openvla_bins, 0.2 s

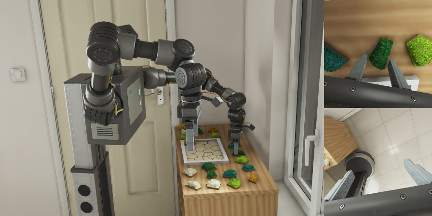R 99 101 1204, 5 95 30, -20 30 -93, 110. L 412 233 2076, 6 95 30, -28 30 -91, 46. Base. Camera 895, -5 -95 -30

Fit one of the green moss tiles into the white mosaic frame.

128 128 128 128 128 128 255 128 128 128 128 128 128 42 128 128 128
